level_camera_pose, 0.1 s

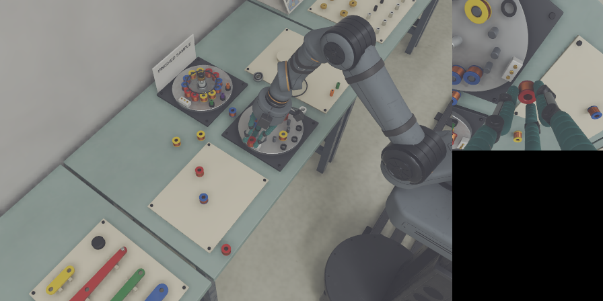R 61 1089 752, -30 95 -1, 58 17 -79, 27. Base. Camera 2035, -2 84 55, 100 2 0
R515772438470595499558517421027 B500500500

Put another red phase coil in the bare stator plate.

R523774445471596498559516421018
